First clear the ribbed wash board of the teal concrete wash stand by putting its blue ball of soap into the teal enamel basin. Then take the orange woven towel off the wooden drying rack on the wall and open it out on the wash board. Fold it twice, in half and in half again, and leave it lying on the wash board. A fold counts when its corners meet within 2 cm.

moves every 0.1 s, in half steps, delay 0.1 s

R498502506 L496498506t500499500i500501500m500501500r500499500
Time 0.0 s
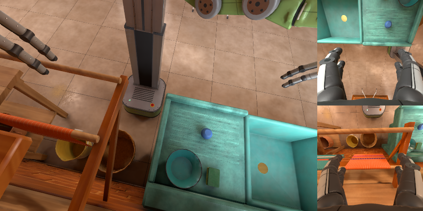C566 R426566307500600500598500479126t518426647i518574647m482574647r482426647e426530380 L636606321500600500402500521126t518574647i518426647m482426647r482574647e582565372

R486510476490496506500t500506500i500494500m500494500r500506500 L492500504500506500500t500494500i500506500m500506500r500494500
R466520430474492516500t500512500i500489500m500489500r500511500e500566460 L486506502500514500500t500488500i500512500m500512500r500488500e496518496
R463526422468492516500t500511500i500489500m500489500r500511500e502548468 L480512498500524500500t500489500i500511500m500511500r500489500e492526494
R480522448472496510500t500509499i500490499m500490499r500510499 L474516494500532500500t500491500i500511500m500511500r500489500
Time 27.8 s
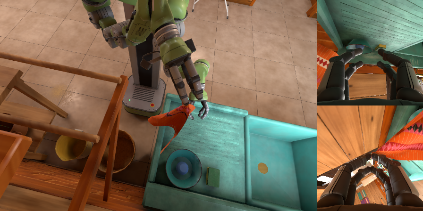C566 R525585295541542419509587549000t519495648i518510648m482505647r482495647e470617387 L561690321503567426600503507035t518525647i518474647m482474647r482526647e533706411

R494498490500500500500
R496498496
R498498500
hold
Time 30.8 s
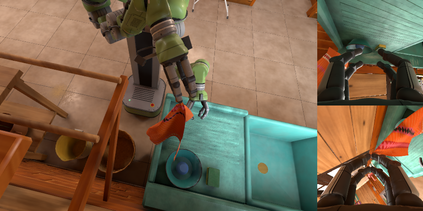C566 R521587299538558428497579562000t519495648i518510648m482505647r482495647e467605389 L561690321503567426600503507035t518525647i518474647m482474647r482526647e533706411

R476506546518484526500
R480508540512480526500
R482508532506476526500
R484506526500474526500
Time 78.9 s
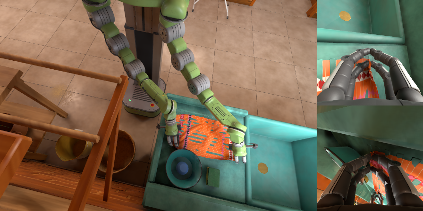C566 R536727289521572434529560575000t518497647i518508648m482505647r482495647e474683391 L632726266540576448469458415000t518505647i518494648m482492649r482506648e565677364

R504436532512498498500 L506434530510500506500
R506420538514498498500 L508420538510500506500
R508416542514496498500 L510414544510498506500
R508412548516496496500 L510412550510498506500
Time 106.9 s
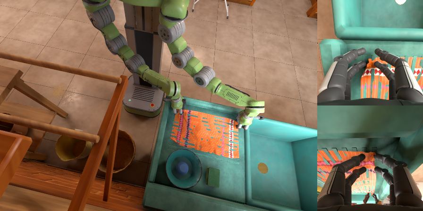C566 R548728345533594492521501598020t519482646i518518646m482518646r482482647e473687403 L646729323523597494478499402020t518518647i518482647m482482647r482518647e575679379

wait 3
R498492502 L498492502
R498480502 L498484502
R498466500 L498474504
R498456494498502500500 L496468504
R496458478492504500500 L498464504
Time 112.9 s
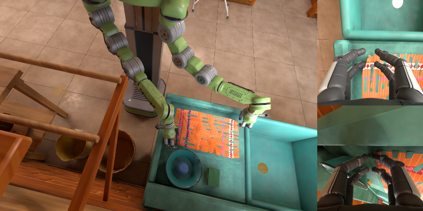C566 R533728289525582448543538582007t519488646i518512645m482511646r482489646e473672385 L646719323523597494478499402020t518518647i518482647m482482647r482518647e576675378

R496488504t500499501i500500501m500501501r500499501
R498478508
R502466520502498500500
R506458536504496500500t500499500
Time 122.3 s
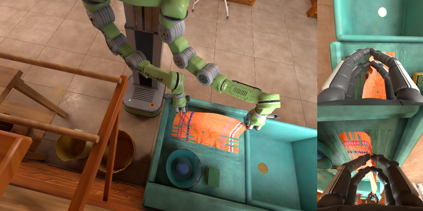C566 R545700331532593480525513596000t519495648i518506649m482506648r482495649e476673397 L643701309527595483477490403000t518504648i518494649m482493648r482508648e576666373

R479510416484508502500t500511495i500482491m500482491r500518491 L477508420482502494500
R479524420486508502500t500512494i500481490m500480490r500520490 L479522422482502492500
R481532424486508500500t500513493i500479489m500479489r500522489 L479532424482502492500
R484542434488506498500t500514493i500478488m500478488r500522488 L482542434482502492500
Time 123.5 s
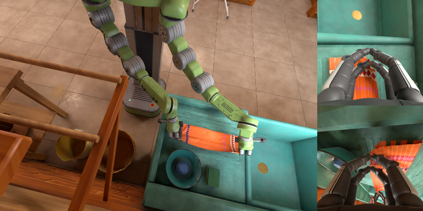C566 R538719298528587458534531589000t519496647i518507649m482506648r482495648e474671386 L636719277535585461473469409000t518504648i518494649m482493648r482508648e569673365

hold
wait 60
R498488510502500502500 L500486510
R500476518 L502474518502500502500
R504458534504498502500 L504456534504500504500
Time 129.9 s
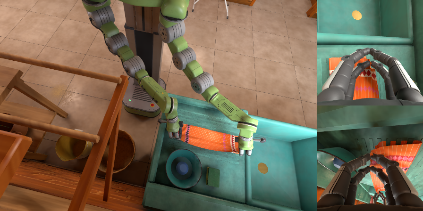C566 R538718299527587459534531589000t519496647i518507649m482506648r482495649e474671386 L636718277535585461473469409000t518504648i518494649m482493648r482508648e569674365

R508446548508496502500 L508446548506500506500
R512438564508496502500t500508496i500485493m500485493r500515493 L512440564508500506500
R515444576508496502500t500509496i500483492m500484492r500517492 L515444576508500504500
R515460588508496500500t500511495i500482491m500482491r500518491 L517458586508498504500
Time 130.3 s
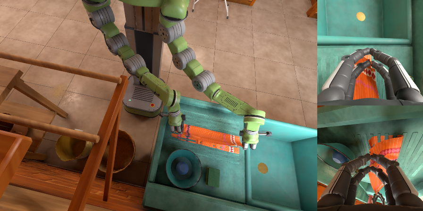C566 R540708307527589463532528590000t519496647i518507649m482506648r482495649e475671389 L638709286532588464473472408000t518504648i518494649m482493648r482508648e571673368

R519472594508496498500t500512494i500480490m500480490r500520490 L517474592510498504500
R519492596510494498500t500513494i500479489m500479489r500521489 L519490594512498504500
R519506594512494500500t500513493i500478488m500478488r500522488 L519506594514500506500
R517524590512494500500 L519526590514500506500
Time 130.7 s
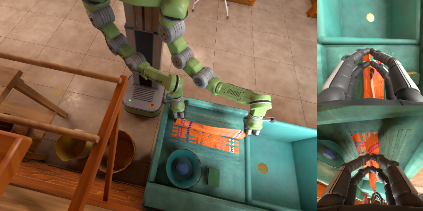C566 R544703326529590468530523593000t519496647i518506648m482506648r482495649e476676397 L642703304531590469475477406000t518504648i518494649m482493648r482508648e573676375

R517536582512494498500 L517538582514498504500
R512548570512494498500m500478489 L514548570514498504500
R510548556510494498500i500478489 L510548556512498504500
R504536536508496498500t500510496i500483492m500483492r500517492 L506536534508498504500
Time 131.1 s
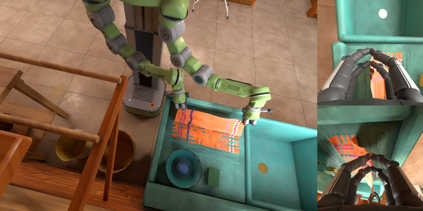C566 R548710342531592477526515595000t519496647i518506648m482506648r482495648e475684405 L646710321528593478476485404000t518504648i518494649m482493648r482508648e574680382

R500518514t500507497i500487494m500487494r500513494 L500516514506500502500
R496492488500498500500 L496488488502500500500
R492470468498500502500 L490468468496500498500
R488456454496502502500 L486456454494500498500
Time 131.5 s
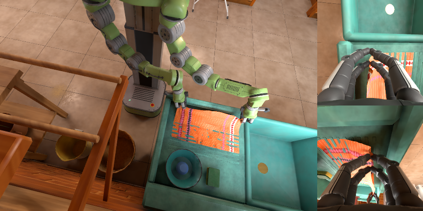C566 R548714346532592480524512596000t519495647i518506648m482506648r482495649e475686406 L646714324526595482477488403000t518504648i518494649m482493648r482508648e575681383

R486454448494504500500 L486454448492502498500
R486460442492504500500 L486458442490502496500
R484470436490506502500 L484468440490500496500
R484486434490506502500 L482486436490500496500
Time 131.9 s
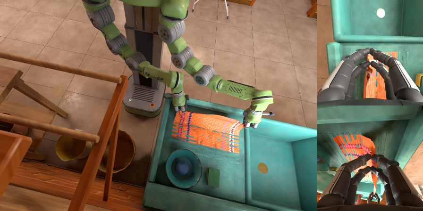C566 R546706334531592476526516595000t519495647i518506648m482506648r482495649e476679400 L644706313528593477476484404000t518504648i518494649m482493648r482508648e575676378

R484500432490506502500t500509496i500486493m500485493r500515493 L482500434488502496500
R484518434490504502500t500510495i500484492m500484492r500517492 L482516434488502496500
R484528436490504500500t500511495i500482491m500482491r500518491 L484528436490502496500
R486538442492504500500t500512494i500480490m500480490r500520490 L484538442490500496500
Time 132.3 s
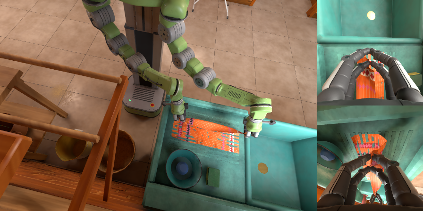C566 R543706320528591470529522593000t519496647i518506648m482506648r482495649e476674394 L641706299530591470475478406000t518504648i518494649m482493648r482508648e573674372

R488542450492504500500t500513494i500479489m500479489r500521489 L486542450490500496500
R488544460494504500500i500478488m500478488r500522488 L488544460
R490542472494502500500 L490542470494502498500
R494534482496502500500 L492532482
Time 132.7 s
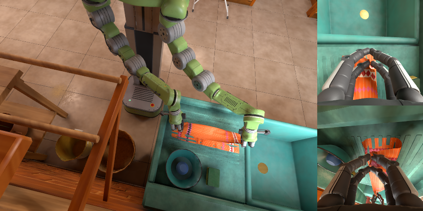C566 R540714308527590465531526591000t519496647i518506648m482506648r482495648e475673390 L638715287531589466474474407000t518504648i518494649m482493648r482508648e571674368

R496524492i500478489m500478489 L496522492496500498500
R496508498t500512494i500480490m500481490r500520490 L498508498
Rt500508496i500485493m500486493r500515493
Rt500507497i500487494m500487494r500513494 L498496504
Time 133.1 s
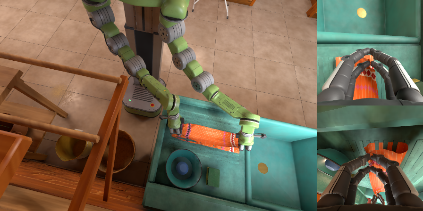C566 R539720305526589464532528591000t519496647i518506648m482506648r482495648e475673389 L637720284532588464474472408000t518504648i518494649m482493648r482508648e570676367

hold
hold
hold
R498498502
hold
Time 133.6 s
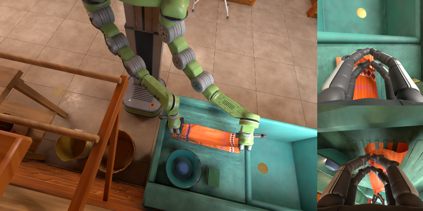C566 R539720305526589463532528591000t519496647i518507648m482506648r482495649e475674389 L637720284532587464474472408000t518504648i518494649m482493648r482508648e570676368

hold
R498498504
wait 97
R498502500 L498502500
R498508498 L498506498
R498516496 L498514494
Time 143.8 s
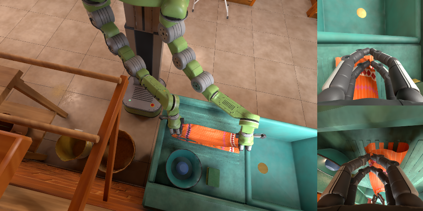C566 R540720305526589463532528591000t519496647i518507648m482506648r482495649e475673388 L637721283532587464474472408000t518504648i518494649m482493648r482508648e570676367

R498522494 L500522492
R498522494 L500524492
R498522496 L498520494
R498518500 L498516498
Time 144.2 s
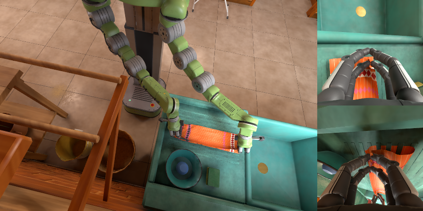C566 R540725303526589464532528591000t519496647i518507648m482506648r482495649e475672387 L638725281532588464474472408000t518504648i518494649m482493648r482508648e570674366

R498510502 L498508500
R498504504
hold
L498496504
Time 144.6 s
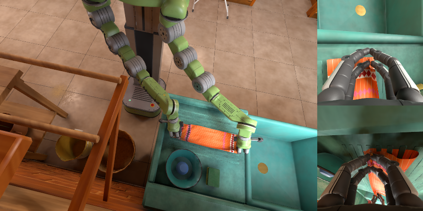C566 R540728302526589463532528591000t519496647i518507648m482506648r482495649e475672387 L638728281532588464474472408000t518504648i518494649m482493648r482508648e571673365

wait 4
R496496506
hold
hold
hold
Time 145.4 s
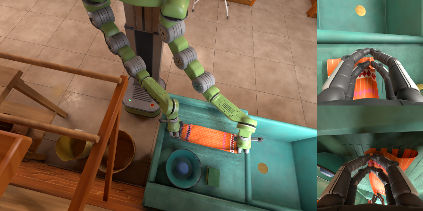C566 R540727303526589463532528591000t519496647i518507648m482506648r482495649e475672387 L638728281532587464474472408000t518504648i518494649m482493648r482508648e571673365

hold
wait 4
R494490500496500498500t500507497i500488494m500488494r500512494 L496488500498500498500t501486493i500522489m500520490r500480490
R488484496494500496500t500501498i500494496m500494496r500506496 L494482496494500496500t501493495i500513492m500512493r500487493
R488484486494500496500t500494499i500503498m500504498r500496498 L490484486t500505498i500499497m500499497r500500497
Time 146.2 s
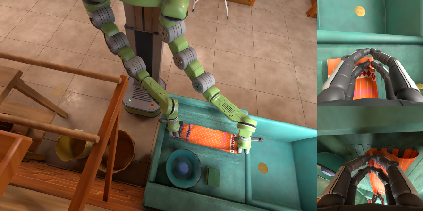C566 R539727302527588462532529590000t519496647i518507648m482506648r482495648e475673387 L638726280533587463473471408000t518504648i518494649m482493648r482508648e570674366

R490490480t500490500i500508499m500508499r500491499 L490490480498500498500t500510499i500492498m500492498r500506498
R492494476t500490500i500509499m500508499r500491499 L492492476t500509500m500491500r500508500
R492502478t500494500i500506500m500506500e504448480 L494502480m500492501r500507501
R494506484t500498500e504452480 L494506486i500496500m500497500r500503500e504462486
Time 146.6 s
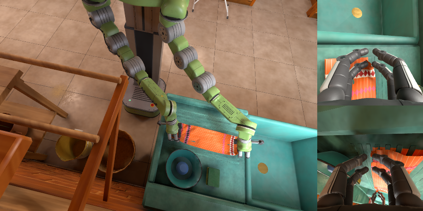C566 R538725297528587460532530590012t519485646i518514647m482513646r482487647e474671385 L636725275534586462473470409010t518514647i518487646m482486646r482514647e570671363

R494508492 L494506492i500498500e504454486
R494506500t500501500 L492508500e504464490
R496494500 L494494500e502472494
R494486502 L494484502e500488498
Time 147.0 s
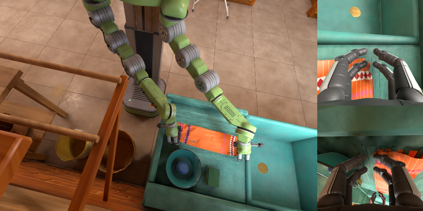C566 R537727295528588461532530590014t519485646i518515647m482515647r482485646e475664383 L636727273534586462473470409014t518515647i518485646m482485646r482515646e571662360

R494470500 L494468500e500490498
R494462500 L494458502e500494498
R496460502e502486496 L494460504e500496498
R496474504e502494496 L496474506e500494500
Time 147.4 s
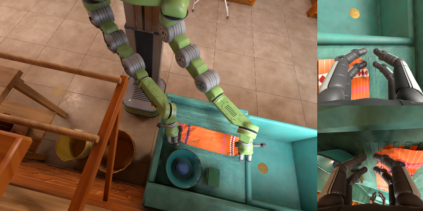C566 R537721294528587460532530590013t519485646i518515647m482515647r482485646e474662382 L636721271534586461473470409014t518515647i518485646m482485646r482515646e570661360

Le502494500
hold
R496498506
hold
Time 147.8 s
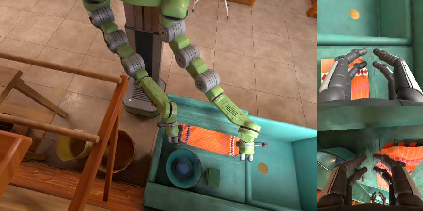C566 R537720293528587460532530590013t519485646i518515647m482515647r482485646e474662382 L636720272534586462473470409014t518515647i518485646m482485646r482515646e570661360

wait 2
L496496506
hold
R494498506
hold
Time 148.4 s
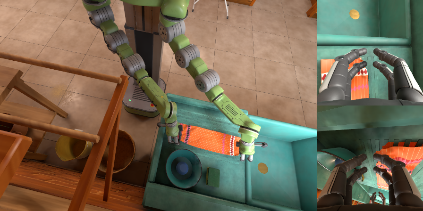C566 R537720294528587460532530590013t519485646i518515647m482515647r482485646e474662382 L636719271534586462473470409014t518515647i518485646m482485646r482515646e570661360

hold
hold
hold
R500496508t500496500i500504500m500504500r500496500 L496496510t500504499i500497500m500497500r500503500
R502494510502500500500t500493500i500507500m500507500r500493500 L498494512502500500500t500507499i500493500m500493500r500507500
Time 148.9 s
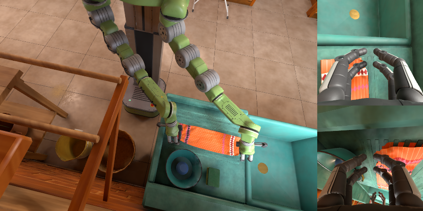C566 R537720294528587460532530590014t519485646i518515647m482515647r482485646e474663382 L636719272534586462473470409014t518515647i518485646m482485646r482515646e570661360

R502490512504500502500 L500494518502500502500t500506500
R504488514 L500490520502500504500
R504492514502500502500 L498494520504500504500
R502494512502500502500 L498492514
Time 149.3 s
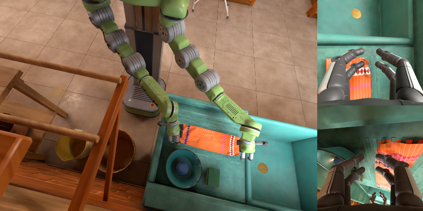C566 R538718295527588462532529590027t519478646i518521647m482522647r482478647e475660382 L636719274532587463474471408027t518521646i518478646m482478646r482522646e571662361

L498496512
hold
hold
hold
hold
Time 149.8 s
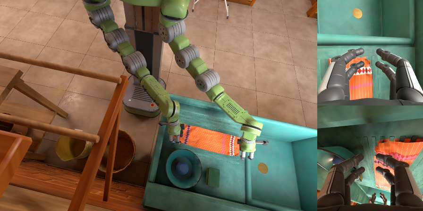C566 R539718296527589463532528590027t519478646i518522647m482522647r482478647e476658382 L637719275532588464474472408027t518522646i518478646m482478646r482522646e571662361

hold
L494496506
hold
L496498506
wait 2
Rt500502500i500498500m500498500r500502500 L494498502504504490500t500498500i500502500m500502500r500498500
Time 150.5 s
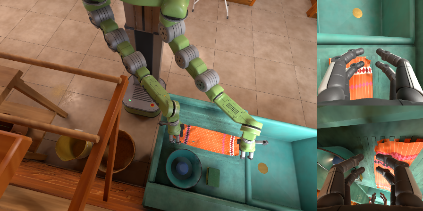C566 R539718296527589463532528590027t519478646i518522647m482522647r482478647e476658382 L636719275532588464474472408027t518522646i518478646m482478646r482522646e571662361

Rt500503500i500495499m500495499r500505499 L492504498508506480500
Rt500501500i500499500m500498500r500502500 L488510496512508472500t500495498i500508498m500507498r500492498
L486512494514508468500t500498500i500503500m500503500r500497500
L488510492516510466500t500497499i500505499m500504499r500496499
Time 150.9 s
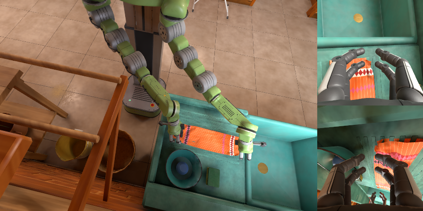C566 R539718296526589463532528590022t519480646i518519646m482519646r482481646e476658382 L636720275541585467467480408022t518519646i518481646m482481646r482519646e567666360

L488510494516510464500t500501501i500499501m500499501r500501501
R496498508r500499500 L488510496516510464500t500499500i500503500m500503500r500497500
R498502510 L488512496514510466500t500495498i500509497m500508497r500491497
R498506510 L490508494512510470500t500500501i500498501m500499501r500501501
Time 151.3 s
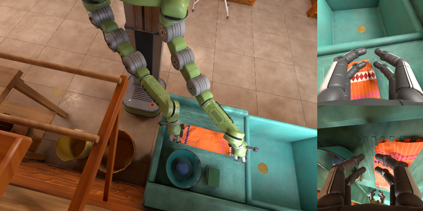C566 R539718296526589463532528590024t519480646i518520646m482519646r482481646e476658382 L634723272559576472458499409018t518518646i518484646m482483646r482517646e561671358

R498508512 L490510496510508474500t500502501
R498510512 L494512500506504484500r500506502
R498510510 L496520506
R496512508 L500514510i500499500
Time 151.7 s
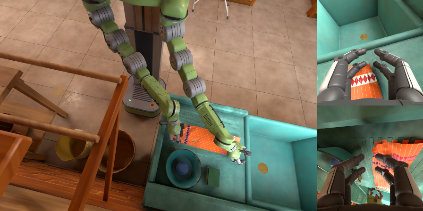C566 R539720297527589463532528590024t519480646i518520646m482519646r482480646e476660383 L633725271570567474454514412018t518517646i518483647m482483646r482517647e557674357

R496512508 L500510514
R496514508 L502502516
R496512506 L502502522
R496510506 L502498526
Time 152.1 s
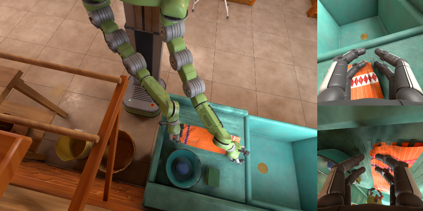C566 R539723297526589463532528590024t519480646i518520646m482519646r482480646e476662383 L634728272570566474454514412020t518518646i518482647m482482647r482518647e557675358

R496508506 L502496524
R496508506 L498492510
R496504504 L492490496
L492490492
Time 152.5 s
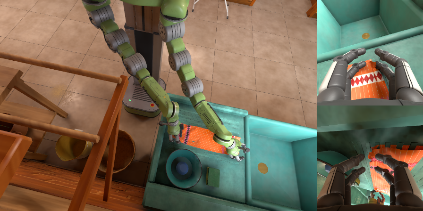C566 R539726298526589463532528590024t519480646i518520646m482519646r482480646e476662383 L635727275570567474454514412020t518518646i518482647m482482647r482518647e556680361

hold
hold
hold
hold
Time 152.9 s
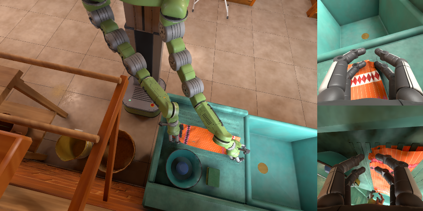C566 R539726297527589463532528590024t519480646i518520646m482519646r482480646e476661383 L634727274570566474454514412020t518518646i518482647m482482647r482518647e556678360

hold
hold
L498496502
hold
